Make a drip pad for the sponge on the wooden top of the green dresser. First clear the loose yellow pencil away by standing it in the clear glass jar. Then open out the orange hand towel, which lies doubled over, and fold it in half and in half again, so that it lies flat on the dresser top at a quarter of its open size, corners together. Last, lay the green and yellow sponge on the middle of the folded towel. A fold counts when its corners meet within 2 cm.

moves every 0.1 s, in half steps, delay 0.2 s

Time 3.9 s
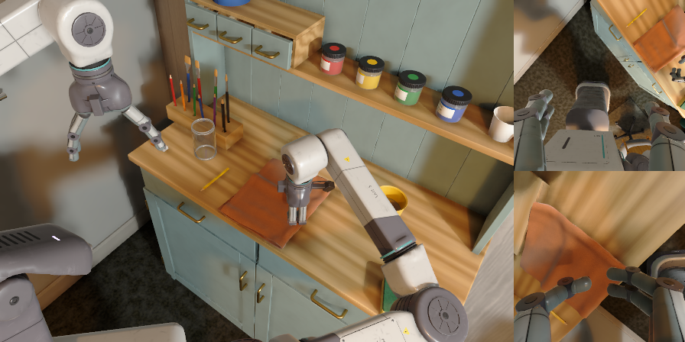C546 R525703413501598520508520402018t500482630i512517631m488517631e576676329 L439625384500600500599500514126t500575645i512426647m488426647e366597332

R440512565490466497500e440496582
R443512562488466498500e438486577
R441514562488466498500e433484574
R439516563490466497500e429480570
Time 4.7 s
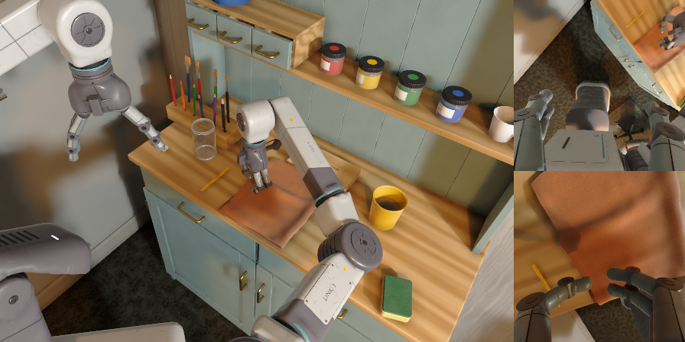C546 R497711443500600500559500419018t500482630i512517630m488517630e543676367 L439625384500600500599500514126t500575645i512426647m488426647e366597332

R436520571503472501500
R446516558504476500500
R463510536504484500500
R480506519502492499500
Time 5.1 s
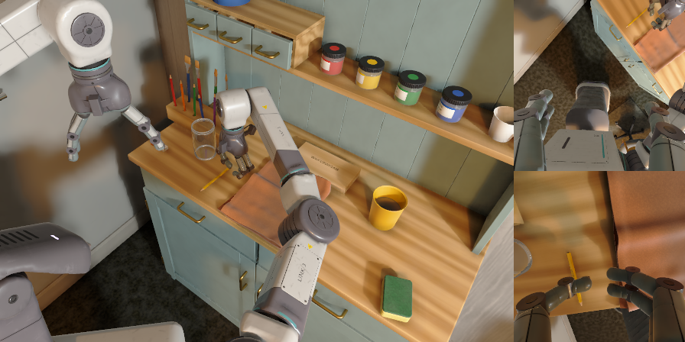C546 R483716459500600499575499434018t500482630i512517630m488517630e523673377 L439626384500600500599500514126t500575645i512426647m488426647e366597332

R494500507
hold
hold
hold
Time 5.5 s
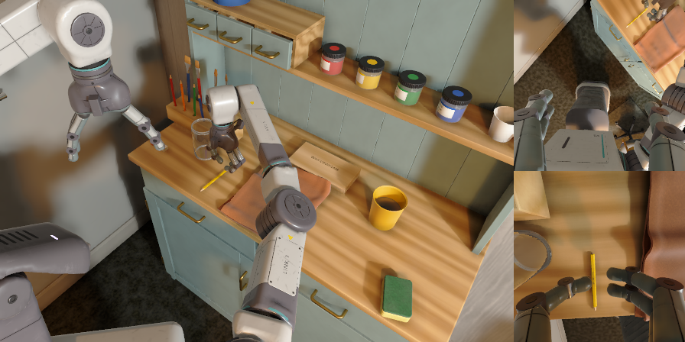C546 R480718464500600499579499439018t500482630i512517630m488517630e518671378 L439625384500600500599500514126t500575645i512426647m488426647e366597332

hold
hold
R498494494
R497494493
R498494494
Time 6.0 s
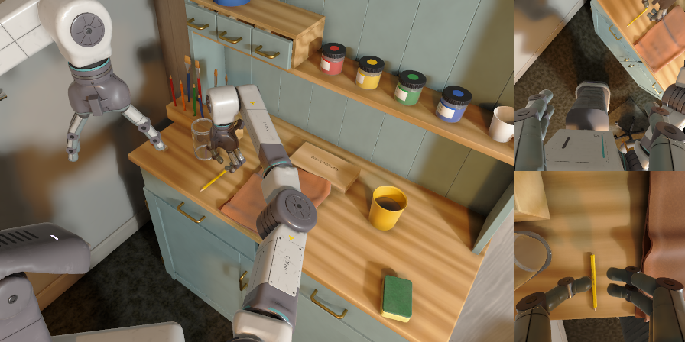C546 R480718464500600500579500439018t500482630i512517630m488517630e518671378 L439625384500600500599500514126t500575645i512426647m488426647e366597332

hold
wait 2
R496504501
R493514505
R491526510502502499500
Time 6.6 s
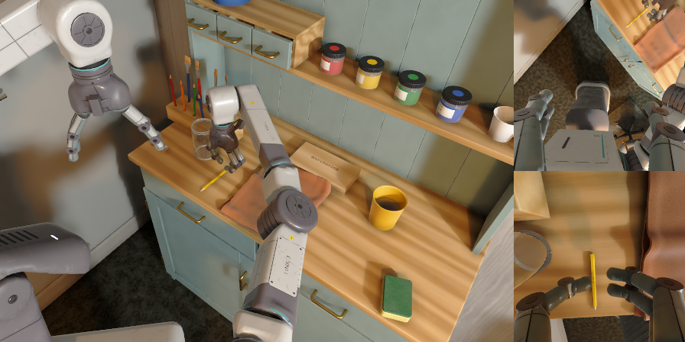C546 R480717463500600500579500439018t500482630i512517630m488517630e519671378 L439625384500600500599500514126t500575645i512426647m488426647e366597332

R490534513503504501500
R492534507
R496528501
R497518499
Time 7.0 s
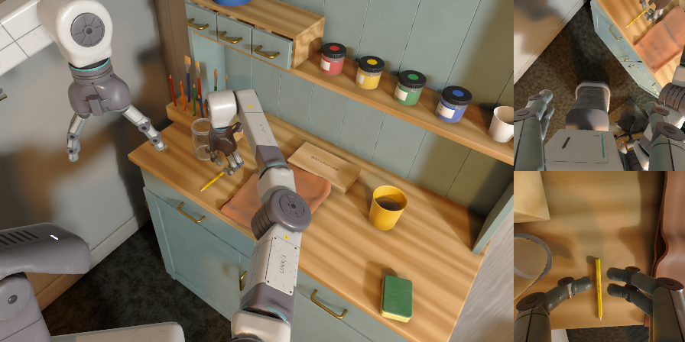C546 R478724466500600500578500437018t500482630i512517630m488517630e514673379 L439626384500600500599500514126t500575645i512426647m488426647e366597332

R499508496
hold
R500498496
hold
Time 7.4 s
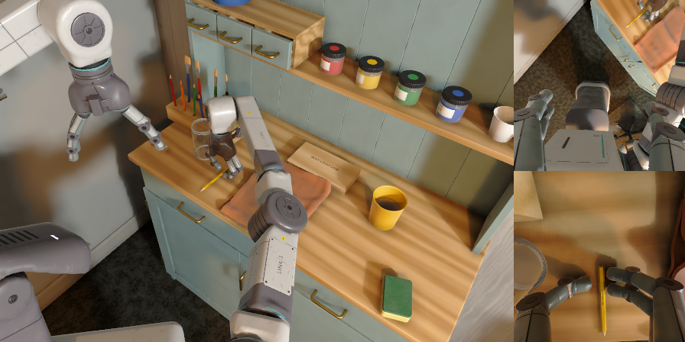C546 R478728467500600500578501437018t500482630i512517630m488517630e514675379 L439625384500600500599500514126t500575645i512426647m488426647e366597332

hold
hold
hold
R499498496
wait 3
Rt500505500i500495500m500495500
hold
hold
Rt500503500i500495500m500495500
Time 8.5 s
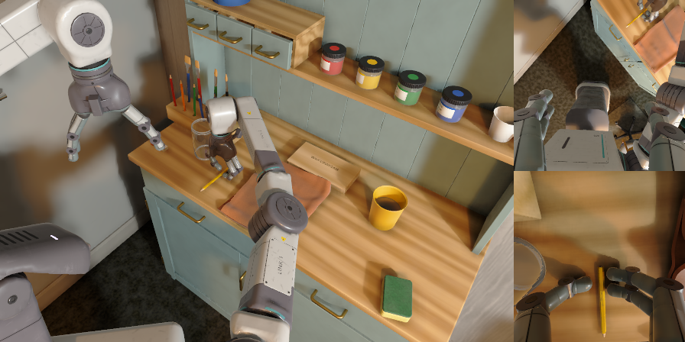C546 R478728467499600501578501437014t500484629i512515630m488515630e514675379 L439625384500600500599500514126t500575645i512426647m488426647e366597332

R499498496t500503500
Rt500503500i500496500m500496500
Rt500503500i500496500m500496500
Rt500499500i500496500m500500501
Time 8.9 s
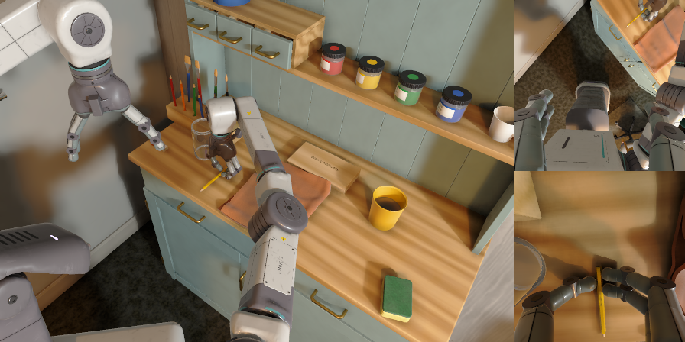C546 R478728467499600501578501437005t500488629i512510630m488510630e514675379 L439625384500600500599500514126t500575645i512426647m488426647e366597332

Rt500500499i500500499m500500499
Rt500502498i500499499m500499499
Rt500503498
Rt500503499m500498500
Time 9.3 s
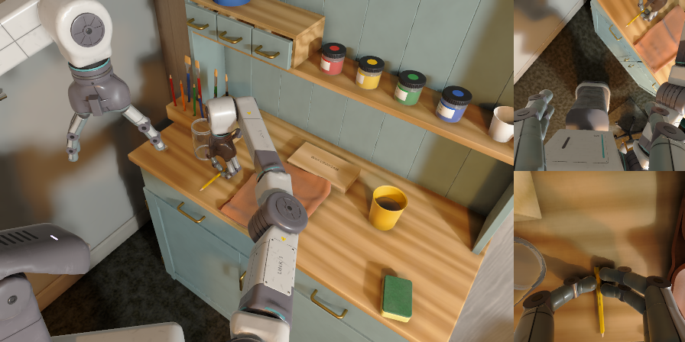C546 R478729467499600501578501437003t500488629i512508630m488509630e514675379 L439625384500600500599500514126t500575645i512426647m488426647e366597332

hold
hold
R499494496i500498499m500498499
R500492496
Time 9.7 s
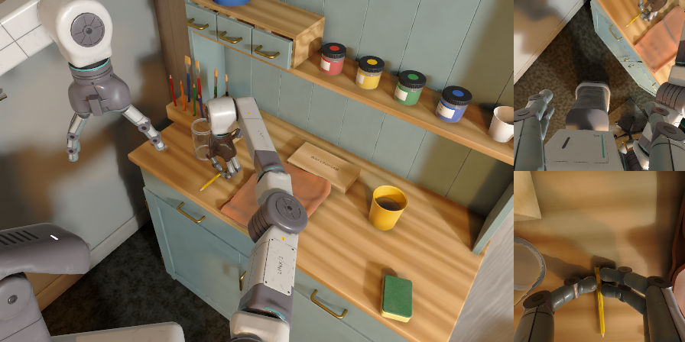C546 R478729467499600500578501437002t500489629i512508630m488509630e514675379 L439625384500600500599500514126t500575645i512426647m488426647e366597332

R500484496
R500476496
R499466496
R500460496503498497500
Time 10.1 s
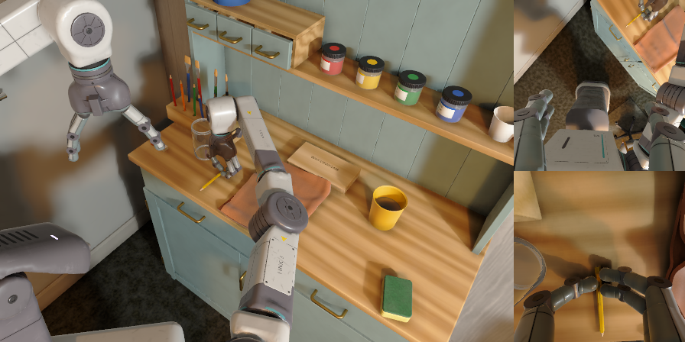C546 R478727467500600500578501437001t500490629i512508630m488508630e514674379 L439626384500600500599500514126t500575645i512426647m488426647e366597332

R503444490509496496500
R505426485516492496500
R507412484521488494500
R505404485526484494500
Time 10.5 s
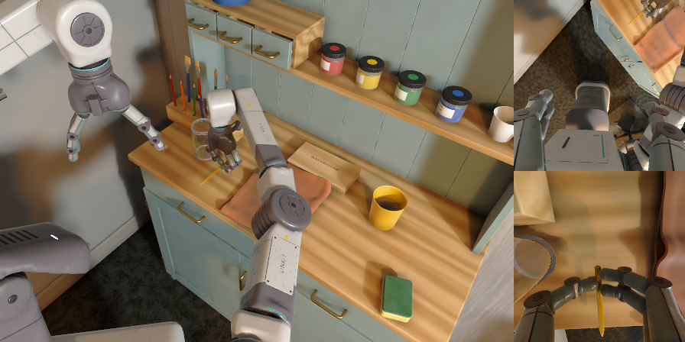C546 R478717466501600505579502439001t500490629i512508630m488508630e520671378 L439625384500600500599500514126t500575645i512426647m488426647e366597332

R499414492529484493500
R493428499529484493500
R488440507529482493500
R487446512529482493500
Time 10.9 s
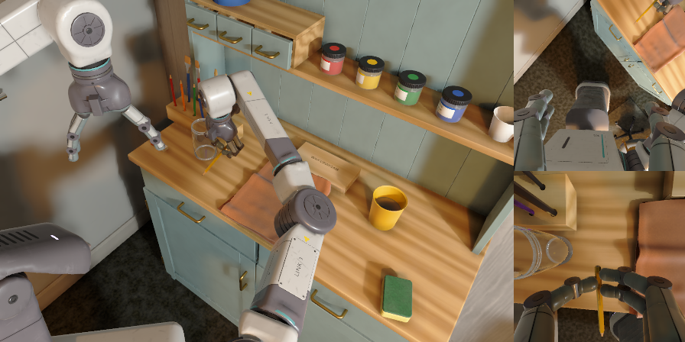C546 R479699465505597526586509450001t500490629i512508630m488508630e530666375 L439625384500600500599500514126t500575645i512426647m488426647e366597332

R486450512531482492500
R486450512531484492500
R486450512531484492500
R486450512532482494500
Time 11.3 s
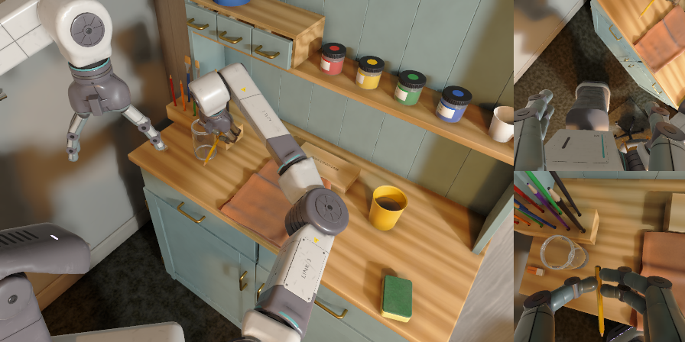C546 R477689468505589544592513462001t500490629i512508630m488508630e533665374 L439626384500600500599500514126t500575645i512426647m488426647e366597332

R486452512532482494500
R488450513533482491500
R486452514531482492500
R485454517531482492500
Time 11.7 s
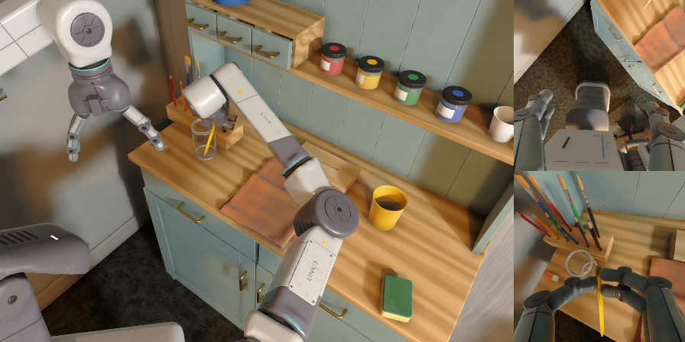C546 R474678472502574567597515480001t500490629i512508630m488508630e538663371 L439625384500600500599500514126t500575645i512426647m488426647e366597332

R481462523532482494500
R478472526532484494500
R476482531531484492500
R474488536533482491500
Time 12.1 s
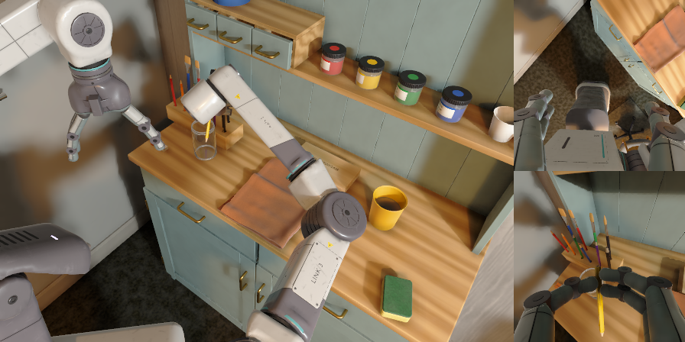C546 R471669477496557582599512496001t500490629i512508630m488508630e541663370 L439625384500600500599500514126t500575645i512426647m488426647e366597332

R472492537531482492500
R472494537532482494500
R476500531527486493500
R479514523522488496500
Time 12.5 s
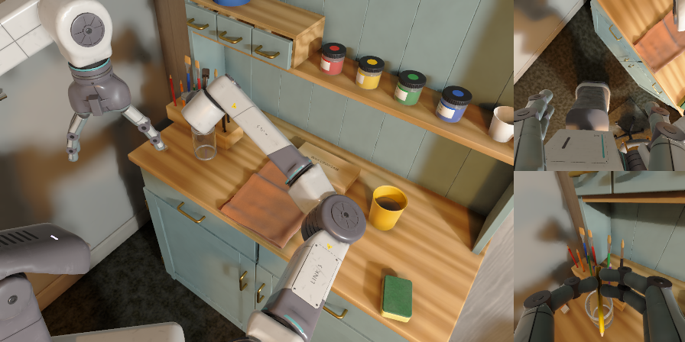C546 R466667485489540591599506509001t500490629i512508630m488508630e540666370 L439626384500600500599500514126t500575645i512426647m488426647e366597332

R486528512514492497500
R493544505508496499500
R496550500
R499556498
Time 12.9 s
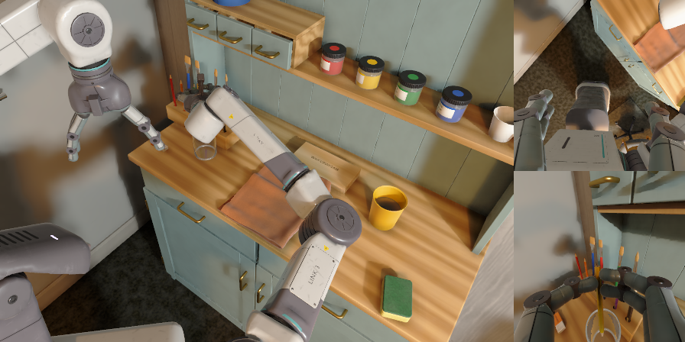C546 R461671491482525595598500519001t500490629i512508630m488508630e540671370 L439625384500600500599500514126t500575645i512426647m488426647e366597332

R499556498
R499554498
R497550497
R499542496
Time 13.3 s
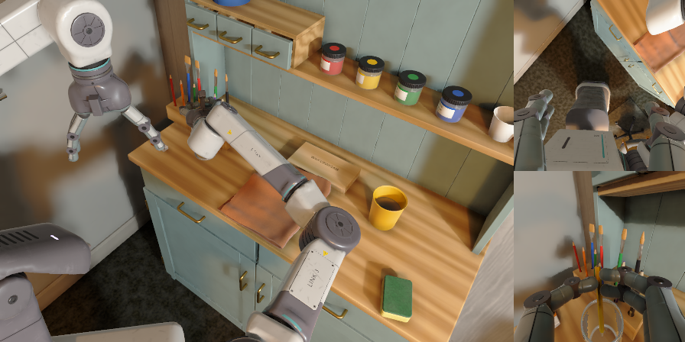C546 R461682491482524595598500519001t500490629i512508630m488508630e540675369 L439625384500600500599500514126t500575645i512426647m488426647e366597332

R499530496
R499518496
hold
hold
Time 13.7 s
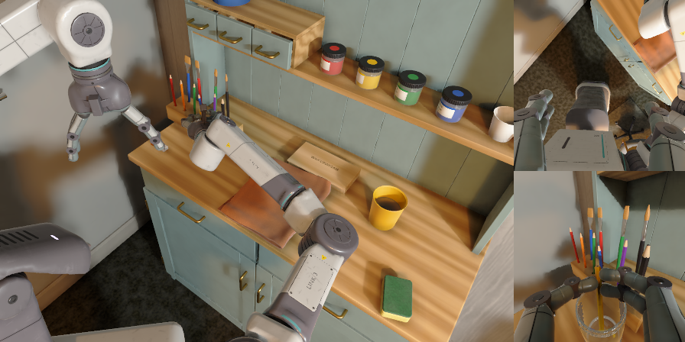C546 R461692491482524595598500519001t500490629i512508630m488508630e540680368 L439625384500600500599500514126t500575645i512426647m488426647e366597332

hold
Rt500501500i500499500
Rt500500501i500499500m500499500
Rt500499500i500501500m500501500
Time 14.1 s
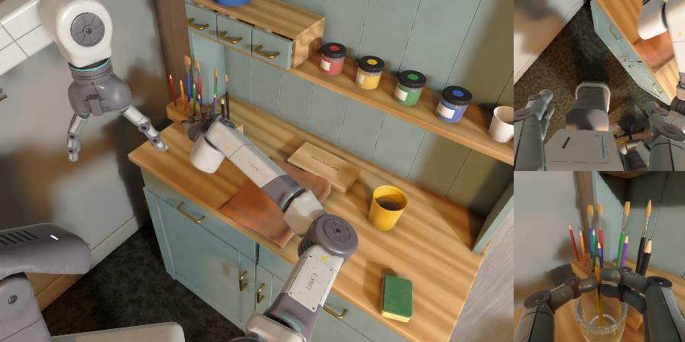C546 R461693491482524595598500519001t500490629i512508630m488508630e540680368 L439625384500600500599500514126t500575645i512426647m488426647e366597332

Rt500498500i500502500m500502500
Rt500497500i500503500m500503500
Rt500495500i500506500m500506500
Rt500494500i500508500m500508500
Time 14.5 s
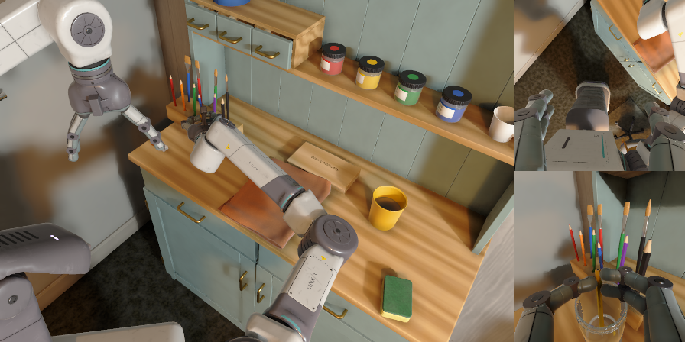C546 R461693491482524595598500519005t500488629i512510630m488510630e540680368 L439625384500600500599500514126t500575645i512426647m488426647e366597332

Rt500495500
hold
hold
hold
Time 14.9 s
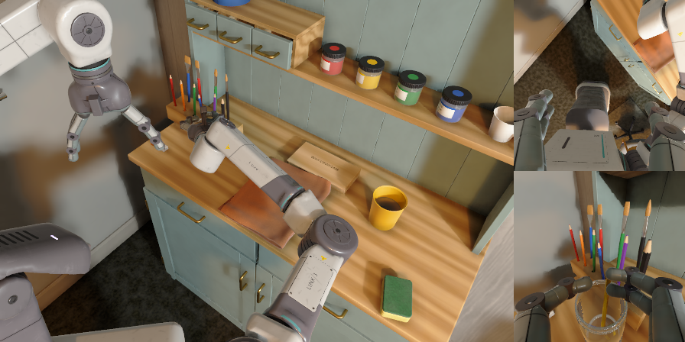C546 R461693491482524595598500519019t500481629i512517630m488517630e540680368 L439625384500600500599500514126t500575645i512426647m488426647e366597332

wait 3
R499494487
R502490473
R507480452499500498500
R511470435
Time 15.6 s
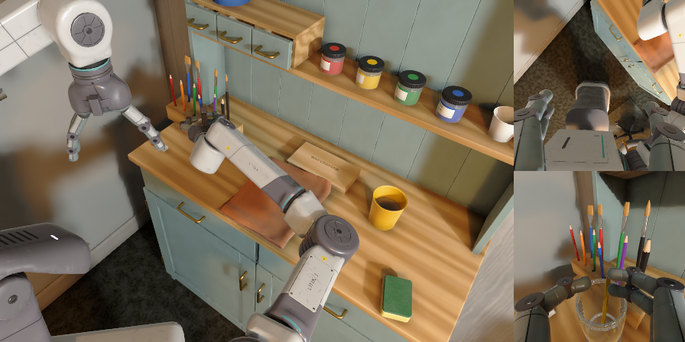C546 R461693489482524595598500519019t500481629i512517630m488517630e542680367 L439626384500600500599500514126t500575645i512426647m488426647e366597332

R511464426
R511466431
R508472445
R504482466
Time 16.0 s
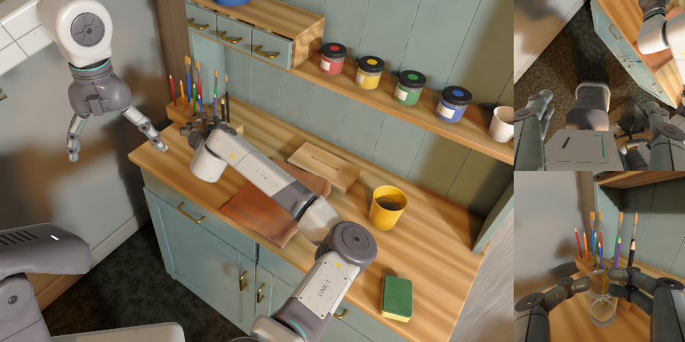C546 R464686475482524595598500519019t500481629i512517630m488517630e550679362 L439625384500600500599500514126t500575645i512426647m488426647e366597332

R500490485
hold
hold
hold
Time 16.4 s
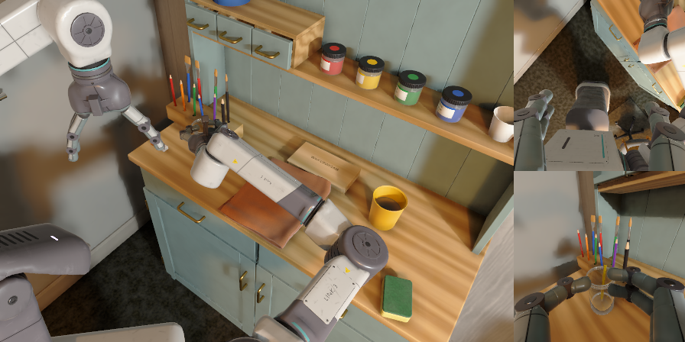C546 R465685470482525595598500519019t500481629i512517630m488517630e553678360 L439625384500600500599500514126t500575645i512426647m488426647e366597332

hold
hold
hold
R497494499
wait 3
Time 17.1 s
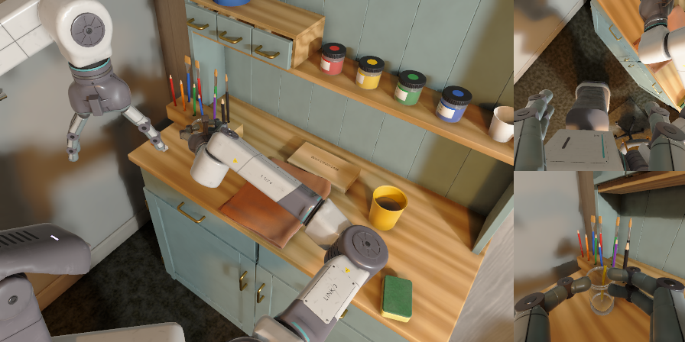C546 R465684471482525595598500519019t500481629i512517630m488517630e553678360 L439625384500600500599500514126t500575645i512426647m488426647e366597332

Rt500498503i500503503m500503503
R499498496t500488511i500514512m500514512
Rt500466518i500534518m500534518
Rt500455514i500543514m500543514
Rt500462505i500538505m500538505
Rt500475498
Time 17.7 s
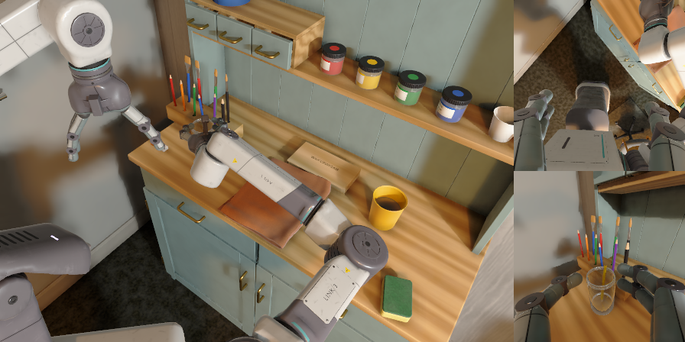C546 R465684470482525595598500519063t500459645i512540646m488540646e553678360 L439625384500600500599500514126t500575645i512426647m488426647e366597332

Rt500487497i500513497m500513497
Ri500507498m500507498
Rm500504499
hold
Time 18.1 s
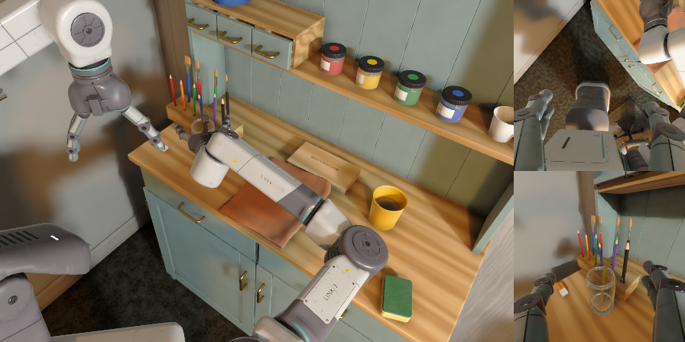C546 R465684470482525595598500519126t500426646i512572647m488572647e553678360 L439625384500600500599500514126t500575645i512426647m488426647e366597332

R500496496t500508500i500494500m500494500
R501498493497500499500t500513500i500488500m500488500
R506500487490500497500t500512500i500488500m500488500
R510504481483500496500t500509500i500489500m500489500
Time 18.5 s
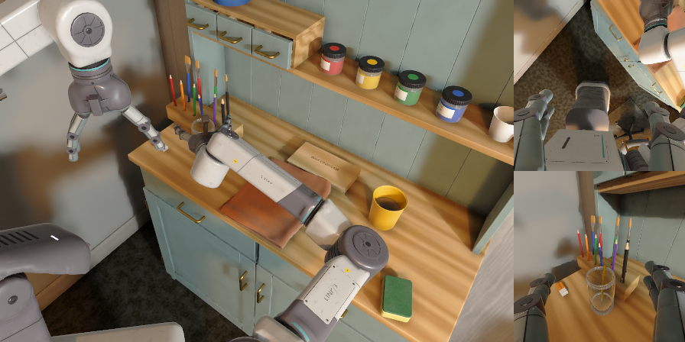C546 R465685470482525595598500519118t500432646i512567647m488567647e553678360 L439625384500600500599500514126t500575645i512426647m488426647e366597332

R516508476477500496500t500506500i500489500m500489500e507480497
R520510475474502495500t500506500i500489500m500489500
R521510472473502496500t500505500i500489500m500489500
R519510471473500496500t500506500i500489500m500489500
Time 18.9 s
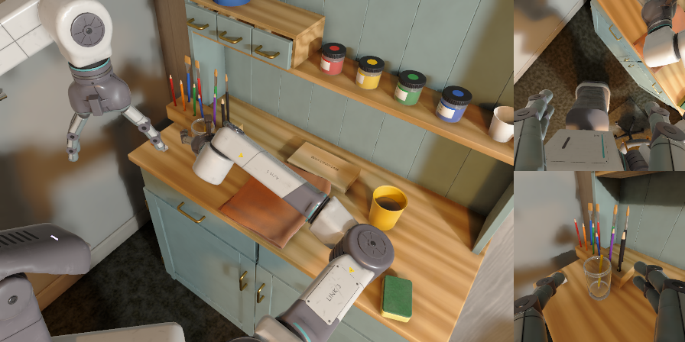C546 R469687466484540590598500518093t500442646i512553647m488553647e555674358 L439625384500600500599500514126t500575645i512426647m488426647e366597332

R521510472472500494500t500507500i500489500m500489500
R521510472472502494500t500508500i500488500m500488500
R519510473472502494500t500509500i500488500m500488500
R519510471472502494500t500509500i500488500m500488500
